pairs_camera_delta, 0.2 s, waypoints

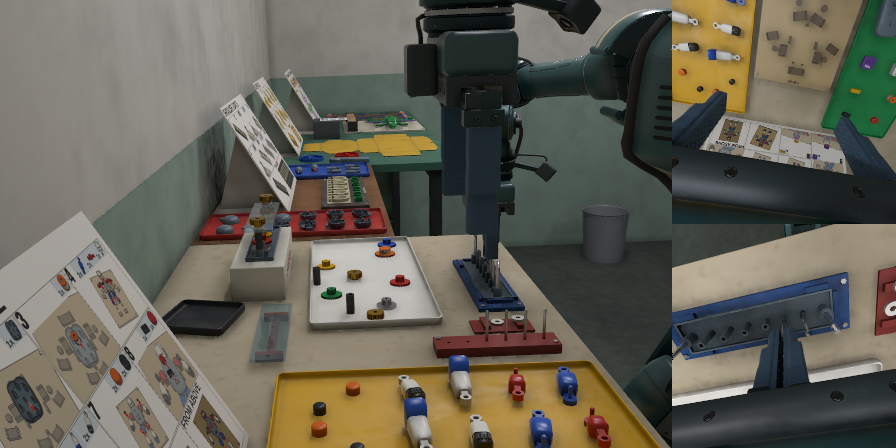R 253 44 1170, 4 97 26, 2 26 -97, 3. L 99 -21 540, 4 97 26, -1 26 -97, 110. Base. Camera 429, -4 -97 -26

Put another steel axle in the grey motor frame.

R: position x=+0 y=+4 z=+1 rotation rx=-0.2 ry=+0.0 rz=+0.1 grip=-3 | L: position x=+0 y=+0 z=+0 | base forward=+0 left=+0 turn_left=+0.0
